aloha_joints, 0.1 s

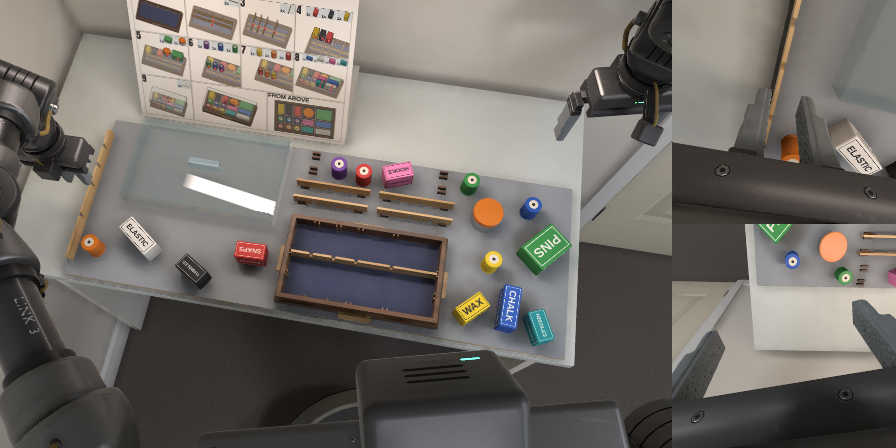R joints 120 44 -113 103 -84 20 146, 514 -345 332, 0 0 -100, 0 100 0, 110. L joints 90 35 -128 47 -60 25 -86, 618 499 97, 0 0 -100, -23 -97 0, 23. Torso joints 804. Base. Camera 103 57 1113, 35 -2 -93, -8 -100 -1
[1.564, 0.616, -2.228, 0.813, -1.053, 0.435, -1.493, 0.21, 2.095, 0.761, -1.974, 1.792, -1.462, 0.358, 2.546, 1.00, 0.804, 0.000, 0.000, 0.000]

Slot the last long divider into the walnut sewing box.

[1.512, 0.594, -2.211, 0.740, -1.044, 0.445, -1.534, 0.21, 2.097, 0.762, -1.973, 1.795, -1.464, 0.358, 2.546, 1.00, 0.804, 0.000, 0.000, 0.000]
